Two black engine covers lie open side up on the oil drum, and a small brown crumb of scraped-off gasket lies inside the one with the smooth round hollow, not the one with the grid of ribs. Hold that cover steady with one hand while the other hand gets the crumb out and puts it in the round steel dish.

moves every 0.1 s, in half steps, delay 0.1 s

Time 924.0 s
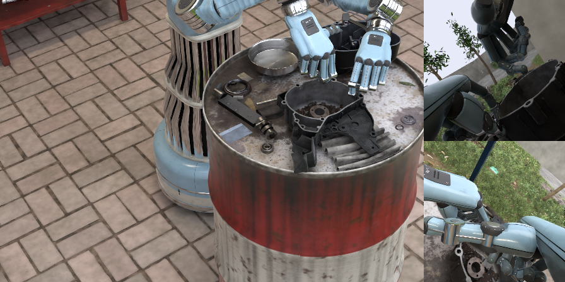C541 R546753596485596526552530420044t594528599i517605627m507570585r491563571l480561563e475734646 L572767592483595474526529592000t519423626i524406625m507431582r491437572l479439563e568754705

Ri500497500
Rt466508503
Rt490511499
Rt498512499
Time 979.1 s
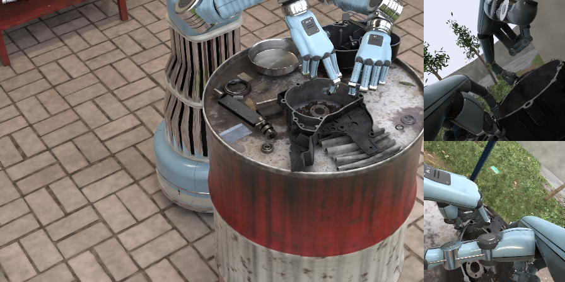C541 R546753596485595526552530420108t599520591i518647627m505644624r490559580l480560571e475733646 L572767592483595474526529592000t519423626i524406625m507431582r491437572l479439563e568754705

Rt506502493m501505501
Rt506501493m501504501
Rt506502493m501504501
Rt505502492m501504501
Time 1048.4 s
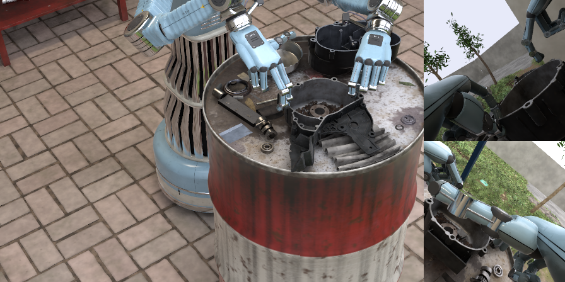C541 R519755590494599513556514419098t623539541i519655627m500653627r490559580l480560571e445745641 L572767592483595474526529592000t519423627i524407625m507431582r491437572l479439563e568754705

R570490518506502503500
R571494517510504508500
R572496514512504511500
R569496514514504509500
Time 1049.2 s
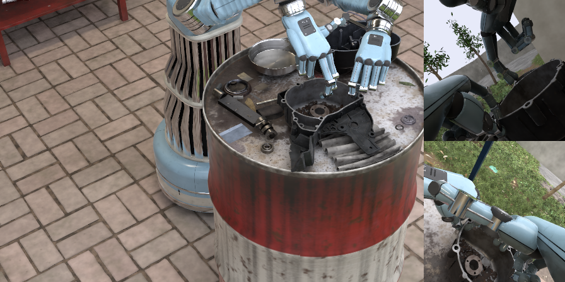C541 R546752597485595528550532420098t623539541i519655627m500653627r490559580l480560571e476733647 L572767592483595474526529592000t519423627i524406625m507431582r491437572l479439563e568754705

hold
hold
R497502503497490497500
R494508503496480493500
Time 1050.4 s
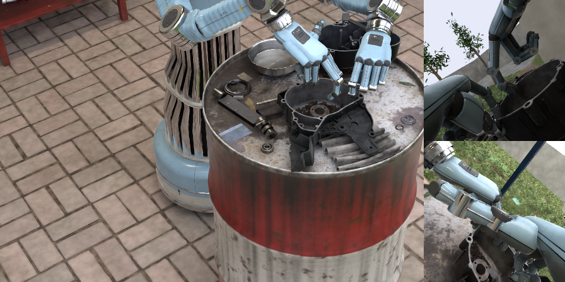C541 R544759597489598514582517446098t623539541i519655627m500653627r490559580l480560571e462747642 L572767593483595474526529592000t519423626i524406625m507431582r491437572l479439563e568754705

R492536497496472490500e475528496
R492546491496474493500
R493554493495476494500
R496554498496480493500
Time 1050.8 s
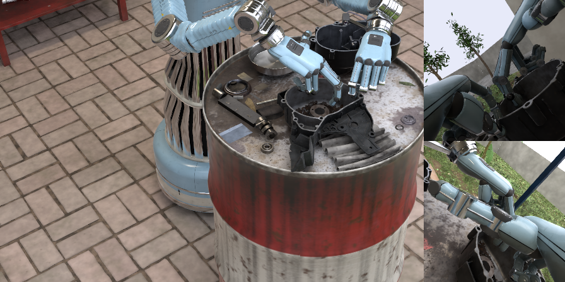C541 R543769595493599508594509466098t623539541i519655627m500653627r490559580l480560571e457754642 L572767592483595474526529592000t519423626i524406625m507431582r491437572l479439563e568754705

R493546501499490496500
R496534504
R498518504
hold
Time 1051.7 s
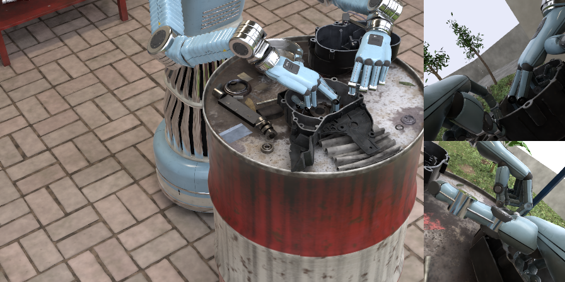C541 R542777596494600507595508470098t623539541i519655627m500653627r490559580l480560571e454759642 L572767592483595474526529592000t519423626i524406625m507431582r491437572l479439563e568754705

R499502501497500500500
R497502503
hold
hold
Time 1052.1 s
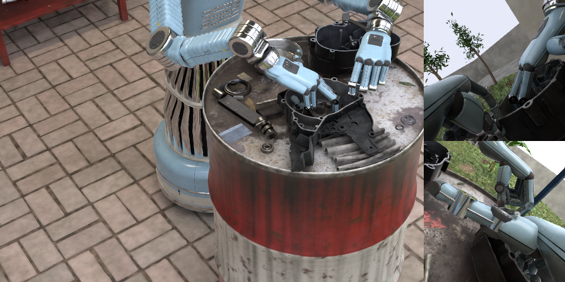C541 R541778596494600505595507470099t623539541i519655627m500653627r490559580l480560571e453760643 L572767592483595474526529592000t519423626i524406625m507431582r491437572l479439563e568754705

hold
R501500501
R501502501
hold
R499502501
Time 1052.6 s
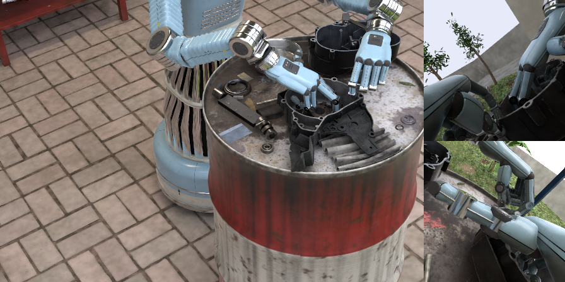C541 R542778596494600506595507470098t623539541i519655627m500653627r490559580l480560571e453760643 L572767592483595474526529592000t519423626i524406625m507431582r491437572l479439563e568754705

hold
hold
hold
R500500500
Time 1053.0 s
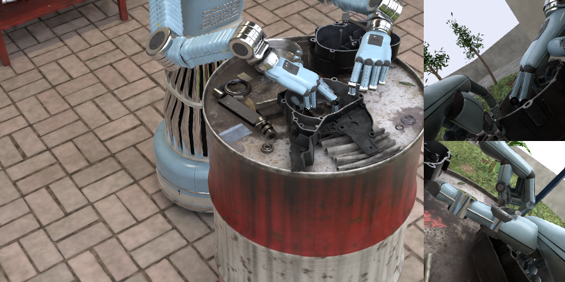C541 R541778596494600506595507470099t623539541i519655627m500653627r490559580l480560571e453760643 L572767592483595474526529592000t519423626i524406625m507431582r491437572l479439563e568754705

R501502501
R500502503
R499502501
hold
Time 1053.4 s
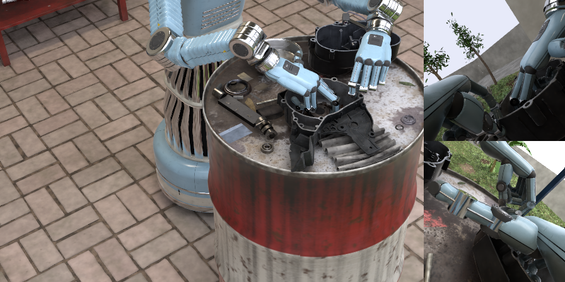C541 R542779596494600506595507470099t623539541i519655627m500653627r490559580l480560571e453761643 L572767592483595474526529592000t519423626i524406625m507431582r491437572l479439563e568754705

hold
hold
Rm500502500
hold
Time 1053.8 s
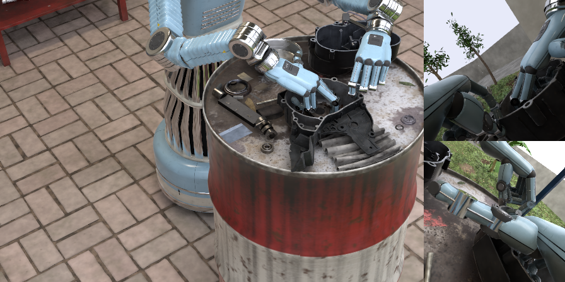C541 R541779596495600506595507470098t623539541i519655627m500653627r490559580l480560571e453761643 L572767592483595474526529592000t519423626i524406625m507431582r491437572l479439563e568754705

hold
Rm499502500
hold
hold
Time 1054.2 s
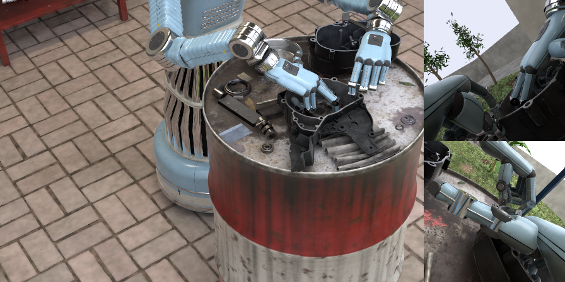C541 R541779596494600506595507470100t623539541i519655627m500655627r490559580l480560571e453761643 L572767592483595474526529592000t519423626i524406625m507431582r491437572l479439563e568754705

Rm500502500
hold
hold
Rm500502500
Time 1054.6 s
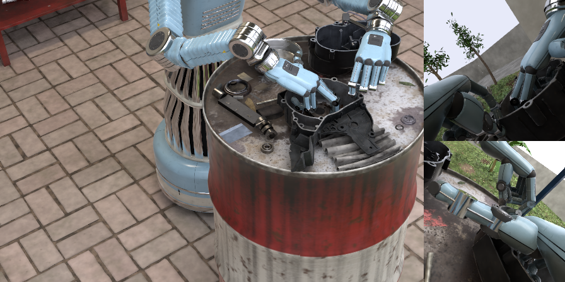C541 R541779596494600506595507470101t623539541i519655627m499657627r490559580l480560571e453761643 L572767592483595474526529592000t519423626i524406625m507431582r491437572l479439563e568754705

hold
hold
Rm500501500
hold
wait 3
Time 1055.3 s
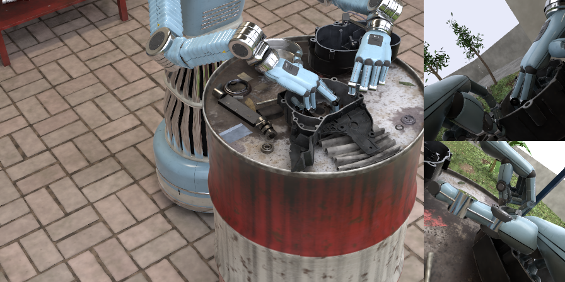C541 R541779596494600506595507470101t623539541i519655627m499658627r490559580l480560571e453761643 L572767592483595474526529592000t519423626i524406625m507431582r491437572l479439563e568754705

hold
hold
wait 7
R499498501
hold
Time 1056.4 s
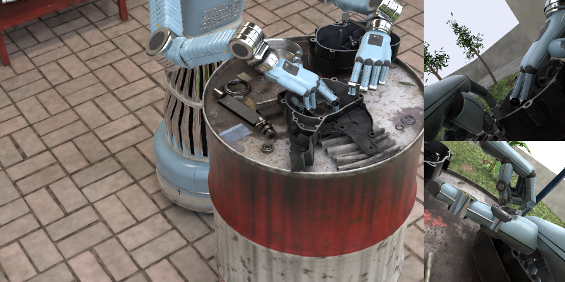C541 R541779596494600506595507470101t623539541i519655627m499658627r490559580l480560571e453761643 L572767592483595474526529592000t519423626i524406625m507431582r491437572l479439563e568754705

R499498501m500500499
Rm500499500
hold
hold
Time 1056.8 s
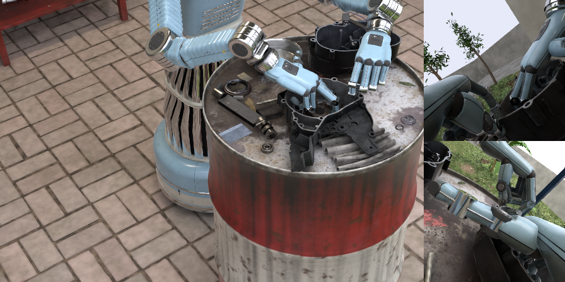C541 R541779596494600506595507470101t623539541i519655627m499657627r490559580l480560571e453761643 L572767592483595474526529592000t519423626i524406625m507431582r491437572l479439563e568754705

Rm501500500
hold
hold
Rm501500500
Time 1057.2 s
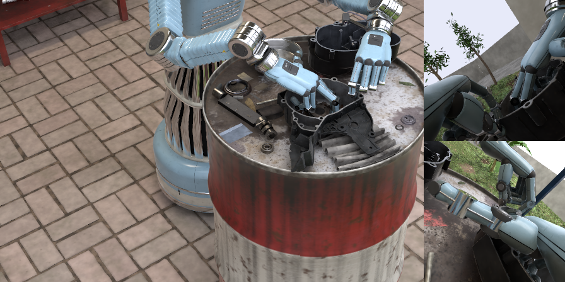C541 R541779596494600506595507470101t623539541i519655627m500657627r490559580l480560571e453761643 L572767592483595474526529592000t519423626i524406625m507431582r491437572l479439563e568754705

Rm501500500
Rm501500500
Rm501500500
Rm501500500
Rm501500500
Rm501500500
Rm501500500
Rm501500500
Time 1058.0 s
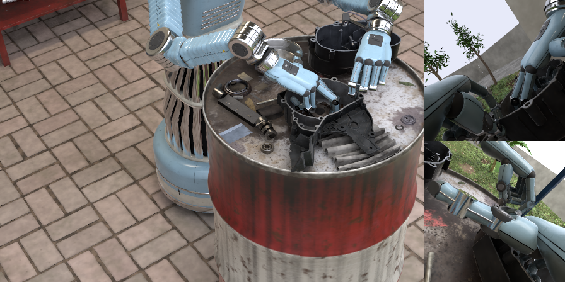C541 R541779596494600506595507470101t623539541i519655627m502658627r490559580l480560571e453761643 L572767592483595474526529592000t519423626i524406625m507431582r491437572l479439563e568754705

Rm501500500
Rm501500500
Rm501500500
Rm501500500
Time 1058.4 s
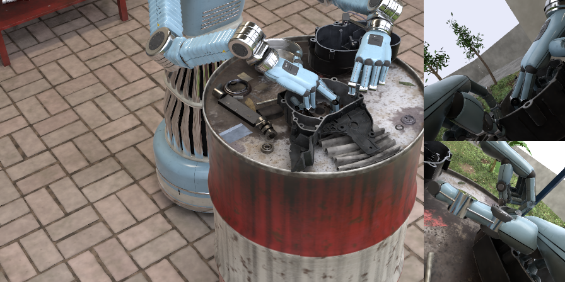C541 R541779596494600506595507470101t623539541i519655627m503658627r490559580l480560571e453761643 L572767592483595474526529592000t519423626i524406625m507431582r491437572l479439563e568754705

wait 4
R499498501
R499496501
R500494500
R500492500
R501492501
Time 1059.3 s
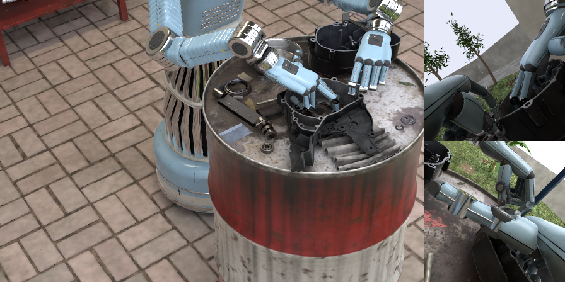C541 R541778596494600506595507470101t623539541i519655627m503658627r490559580l480560571e453760643 L572767592483595474526529592000t519423626i524406625m507431582r491437572l479439563e568754705

R500492500
R500492500
R500492500
R500494500
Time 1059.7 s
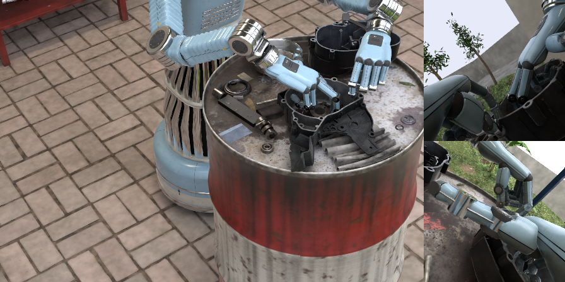C541 R541776596494600506595507470101t623539541i519655627m503658627r490559580l480560571e454759642 L572767592483595474526529592000t519423626i524406625m507431582r491437572l479439563e568754705

hold
hold
R501478499
R503458497500502503500
R504450499501506504500
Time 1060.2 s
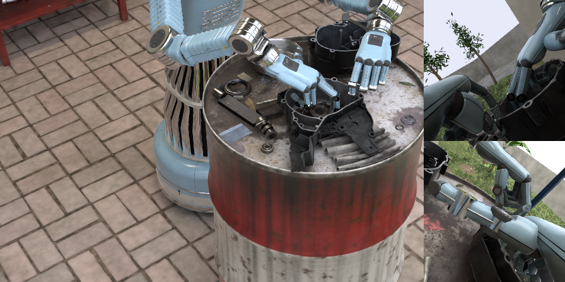C541 R542773595494600506595507470101t623539541i519655627m503658627r490559580l480560571e455756642 L572767592483595474526529592000t519423626i524406625m507431582r491437572l479439563e568754705

R507452502504512504500
R505454503505514506500
R504454504505514506500
R503454503505514506500
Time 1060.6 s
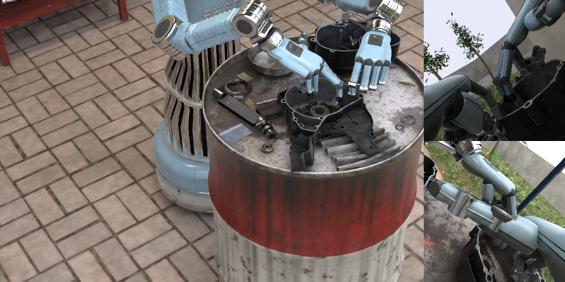C541 R543763596491599510592512462101t623539541i519655627m503658627r490559580l480560571e460748642 L572767592483595474526529592000t519423626i524406625m507431582r491437572l479439563e568754705

R500454503507514507500
R497456503508512509500
R496462501507508507500
R499478501504504504500
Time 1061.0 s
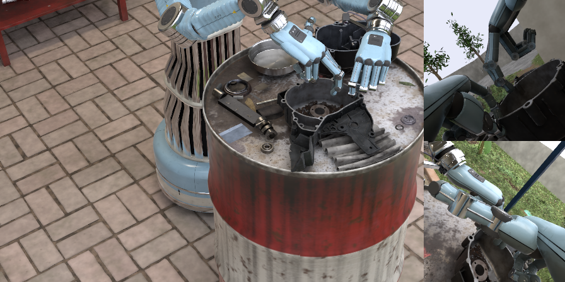C541 R542753597486598516587520454101t623539541i519655627m503658627r490559580l480560571e465739643 L572767592483595474526529592000t519423626i524406625m507431582r491437572l479439563e568754705

hold
hold
hold
hold
R488494522499498501500
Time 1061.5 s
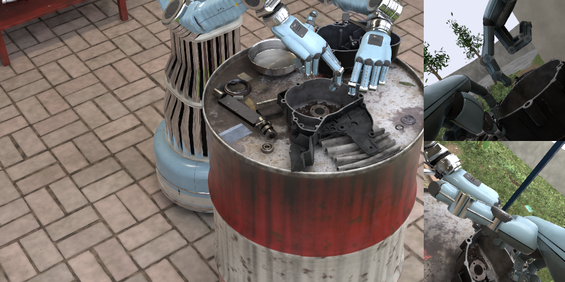C541 R542752597485597518586522454101t623539541i519655627m503658627r490559580l480560571e466738643 L572767592483595474526529592000t519423626i524406625m507431582r491437572l479439563e568754705

R474488545496496504500
R467484556496496504500
R469484558497496506500e458504495
R469484558497494506500
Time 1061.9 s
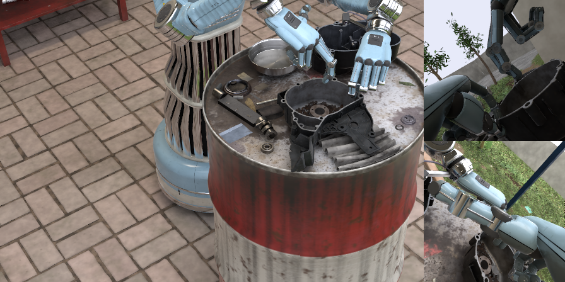C541 R537749606483598514586522455101t623539541i519655627m504658627r490559580l480560571e457741641 L572767592483595475526529592000t519423626i524406625m507431582r491437572l479439563e568754705

R467484559497494506500
R468488561500496506500
R471492561503496506500
R470496559503496506500e466488501
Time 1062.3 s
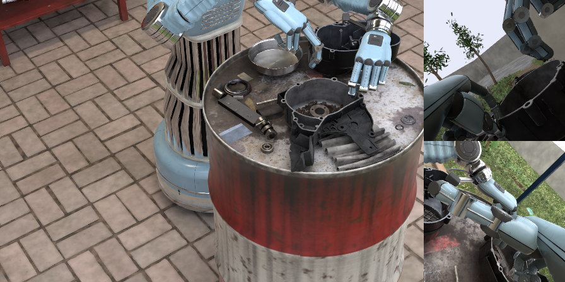C541 R530747618479597511587524457101t623539541i519655627m504658627r490559580l480560571e451741641 L572767593483595475526529592000t519423626i524406625m507431582r491437572l479439563e568754705

R471500561503496506500e462482502
R471502561503498506500e460478504
R474506561505498506500e466482504
R474512561505496506500e473494503 L500498500
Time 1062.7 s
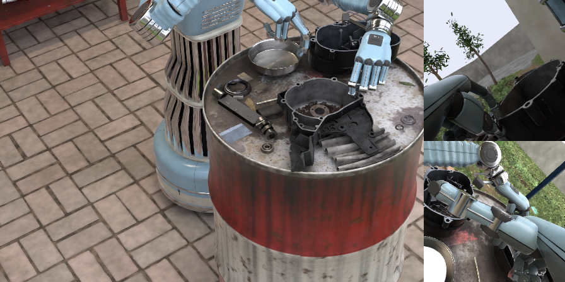C541 R524747631475596511587527458101t623539541i519655627m504658627r490559580l480560571e442737642 L572767592483595474526529592000t519423626i524406625m507431582r491437572l479439563e568754705

R477520561504496504500
R480526558504496504500
R480526558504496504500
R480526558504498504500e473490506
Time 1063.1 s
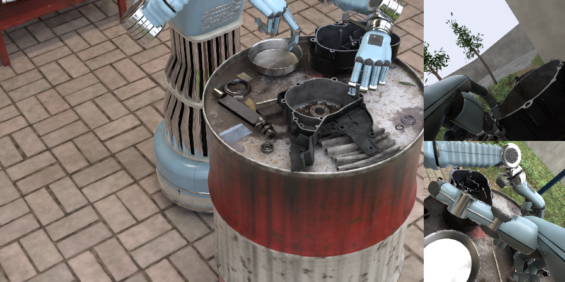C541 R519752644472595512587531461101t623539541i519655627m504658627r490559580l480560571e438739642 L572767592483595475526529592000t519423626i524406625m507431582r491437572l479439563e568754705

R481528557504498504500e471484507
R483538550
R485550540
R487554533
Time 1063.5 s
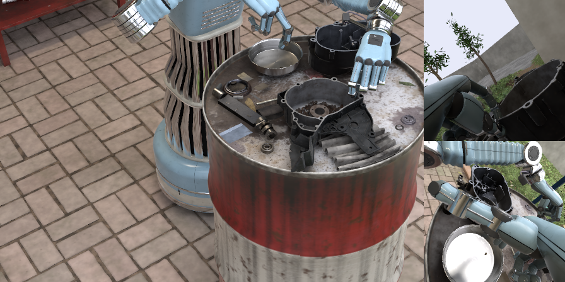C541 R515760655469594513587533463101t623539541i519655627m504658627r490559580l480560571e432739643 L572767592483595474526529592000t519423626i524406625m507431582r491437572l479439563e568753705

R490554528
R493550517
R498542507
R499524501
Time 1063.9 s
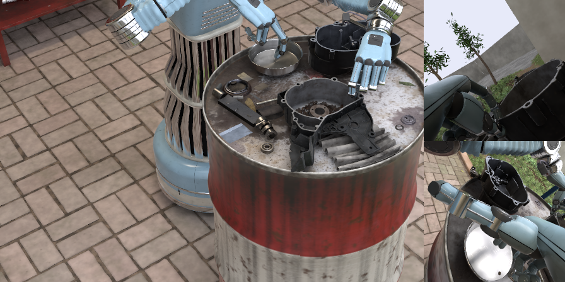C541 R513772660469594513587534463101t623539541i519655627m504658627r490559580l480560571e428744644 L572767592483595474526529592000t519423626i524406625m507431582r491437572l479439563e568754705

R499506501
hold
hold
hold
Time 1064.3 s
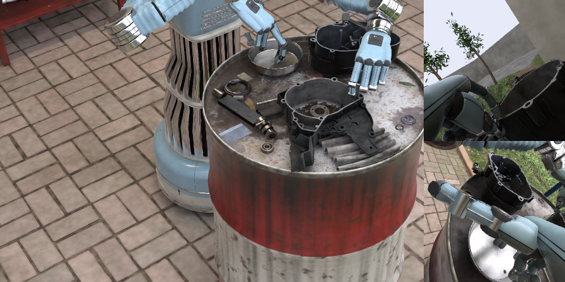C541 R513773660469594513587533463101t623539541i519655627m504658627r490559580l480560571e428745644 L572767592483595474526529592000t519423626i524406625m507431582r491437572l479439563e568754705

hold
hold
hold
hold
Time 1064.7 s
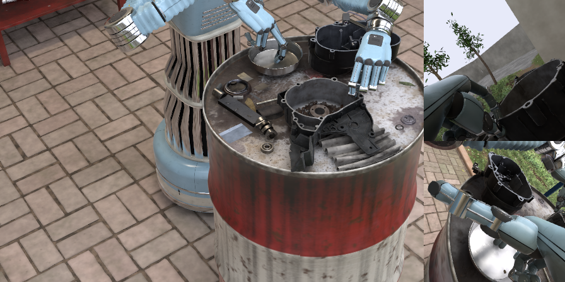C541 R513773660469594513587534463101t623539541i519655627m504658627r490559580l480560571e428745644 L572767592483595474526529592000t519423626i524406625m507431582r491437572l479439563e568754705

hold
hold
hold
hold
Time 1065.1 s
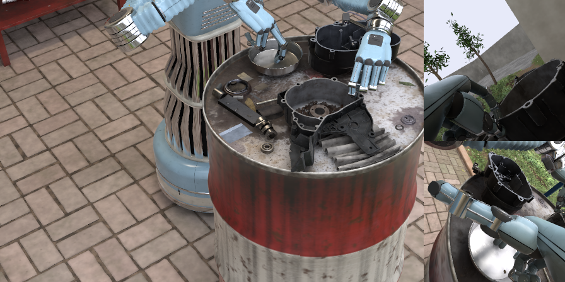C541 R513773660469594513587534463101t623539541i519655627m504658627r490559580l480560571e428745644 L572767592483595474526529592000t519423626i524406625m507431582r491437572l479439563e568754705

hold
hold
R499474499 Lt500498499i500502499
R497448497 Lt500499500i500501500
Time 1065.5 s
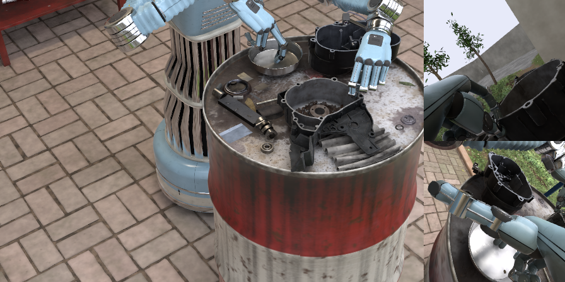C541 R513772660469594514587534463101t623539541i519655627m504658627r490559580l480560571e428744644 L572767592483595474526529592000t519423626i524406625m507431582r491437572l479439563e568754705

R495430494 Lt500501500i500498500
R489424491 Lt500504500i500496500
R479422486500502500500 Lt500506500i501489501
R471426483499506501500 Lt498515500i498485502
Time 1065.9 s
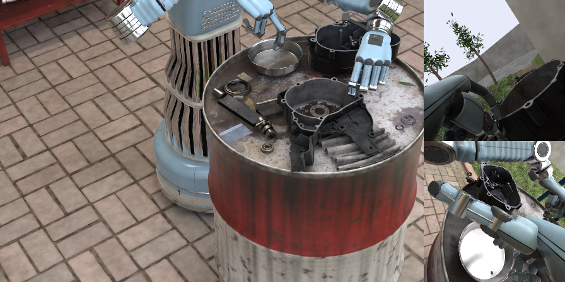C541 R511757658469594514587533463101t623539541i519655627m504658627r490559580l480560571e429736644 L572766592483595474526530592000t519425627i524403625m507431582r491437572l479439563e568754705

R470434481e487462509 Lt498507500i496488502
R473442484501504501500e478454514 Lt498502500i494494501
R477452486501504501500e479462513
R482464489500504500500 Lt500496500i497500500
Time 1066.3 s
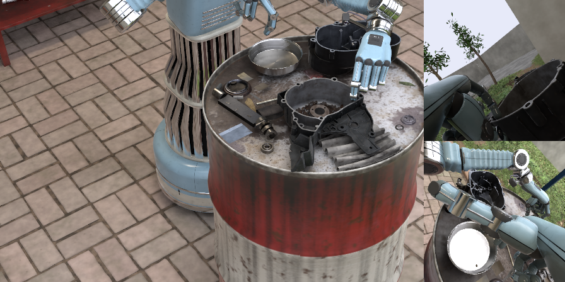C541 R505743654469594515585534460101t623539541i519655627m504658627r490559580l480560571e425727647 L571767592483595474526529592006t517433627i520390627m507431582r491437572l479439563e568754705

R490480495 Lt500497499i497499500
Lt500497498
Lt499499499i498499501
hold
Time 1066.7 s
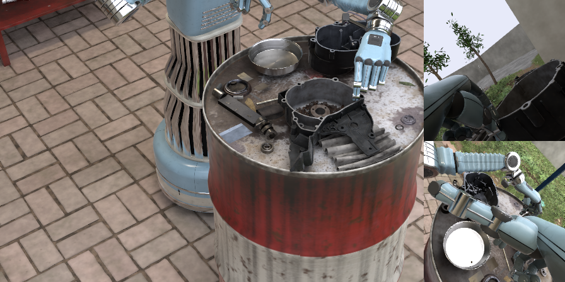C541 R503740653470594515585534459101t623539541i519655627m504658627r490559580l480560571e425726647 L572767592483595474526529592007t517433627i516389627m507430582r491437572l479439563e568754705

Li499500500
hold
R503500500
hold
Li500501500
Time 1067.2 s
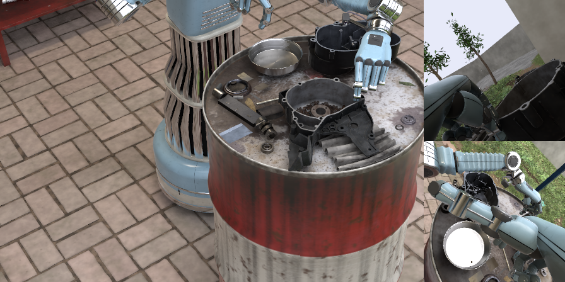C541 R503740653469594515584534459101t623539541i519655627m504658627r490559580l480560571e425726647 L572767592483595474526529592007t517434627i516389627m507430582r491437572l479439563e568754705

hold
hold
R490494498t489492532i497487500m501437490r500504492l500501492 L501468501
R479488497t468489560m503411454 L501438504
R473484497t440491573i498488500 L506422519
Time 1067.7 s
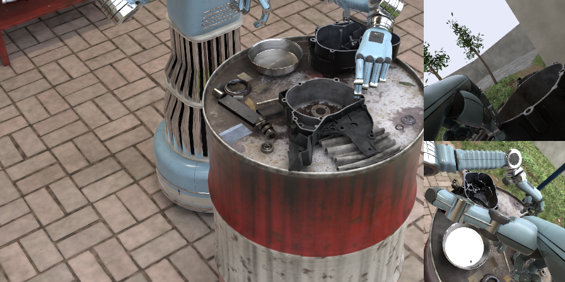C541 R501739653469594515585534459073t614532571i517644627m505598618r490562574l479561565e423726648 L572760593483595474526530592007t517434627i516390628m507430582r491437572l479439563e568749704

R475486496t415501556i500488500e474484516 L512424532
R479486495t422508529i500495500e472482517 L516426542i501500500
R478484496t450508508i500495500e477484516 L515430546
R476484494t479515501i500497500 L514446539
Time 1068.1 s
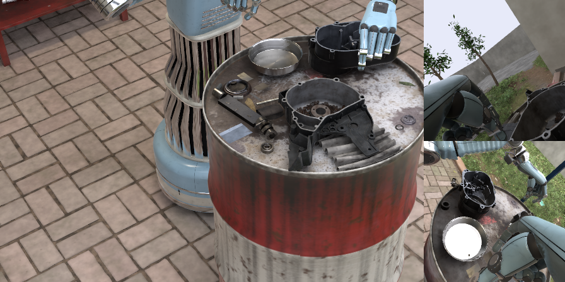C541 R496736651469594515584534459052t522533627i516636627m507569581r490562572l479561563e417723651 L575744601483595474526530592007t517434627i516390628m507430582r491437572l479439563e573746708

R476484494 L510460529
Rt499501500i500496500r500501499l501500499 L503476519
Rt500505501i501488501m500500497r500500497l501500497
R500500500t500502500i500497500m500499500r500500499l501499499
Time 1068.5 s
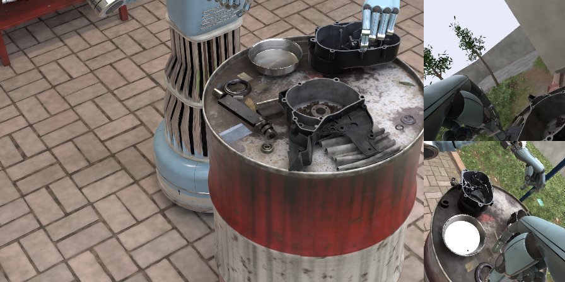C541 R493734651470594515585534459042t517541628i517629628m507569581r491563571l479561562e415722653 L576738605483595474526530592007t517434627i517390628m507430582r491437572l479439563e575745709

Rt500509501i500493501m500499497r500500497l501499498
Rt499502500i499507500m500500501r500501501l501500501
Rm500500501l501500501
L500500500
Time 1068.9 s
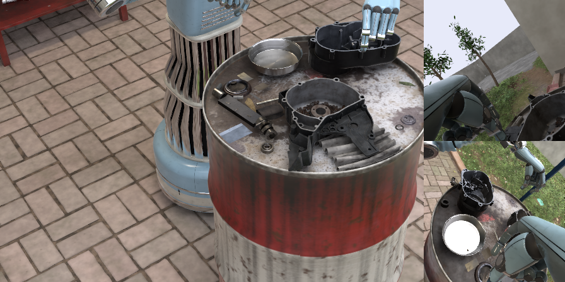C541 R493734651469594515584534459037t516546628i516630628m507569581r491563571l479561562e415722653 L576739605483595474526529592007t517434627i517390628m507430582r491437572l479439563e575745709

Ri500502499
hold
hold
hold
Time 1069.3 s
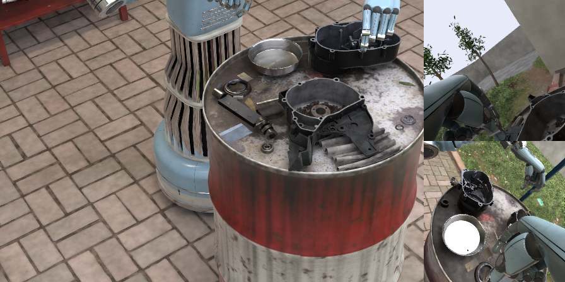C541 R493734651469594515584534459039t516545628i516632627m507569581r491563571l480561563e415722653 L576739605483595474526529592007t517434627i517390628m507430582r491437572l479439563e575745709

hold
hold
hold
hold
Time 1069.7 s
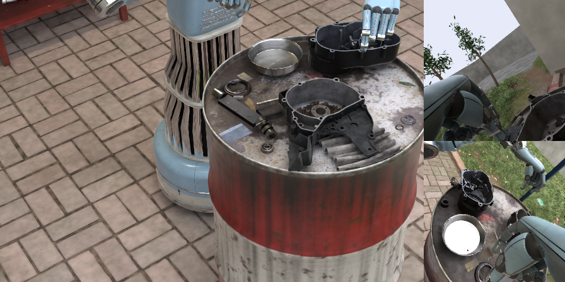C541 R493734651469594515584534459039t516545628i516632627m507569581r491563571l480561563e415722653 L576739605483595474526529592007t517434627i517390628m507430582r491437572l479439563e575745709

done
